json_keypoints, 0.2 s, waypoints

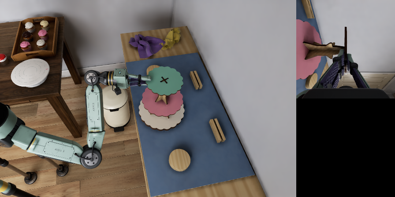R 831 120 268, 97 -24 0, 0 0 100, 5. Base. Camera 716 -473 999, 11 55 -82, 98 -19 0
{"arm": {"points": [714.5, 148.3, 268.2, 831.0, 119.6, 255.9, 831.0, 119.7, 281.0]}, "base": [0.0, 0.0, 0.000]}

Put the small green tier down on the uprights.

{"arm": {"points": [714.5, 147.6, 266.4, 831.2, 120.0, 256.1, 831.3, 120.0, 276.1]}, "base": [-0.4, -0.5, 0.000]}
